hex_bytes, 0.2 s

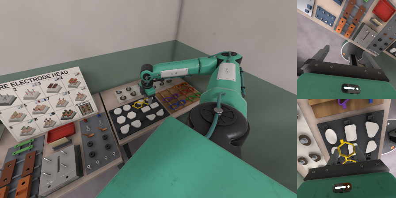R -5 518 498, 1 100 0, 49 0 -87, 52. L -484 292 6, 0 100 0, 65 0 76, 110. Base. Head -49 45. Camera 583, 0 71 70, 100 0 0

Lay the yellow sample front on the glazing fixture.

5B987F8008008008009D2800800800800800800000800800800800800
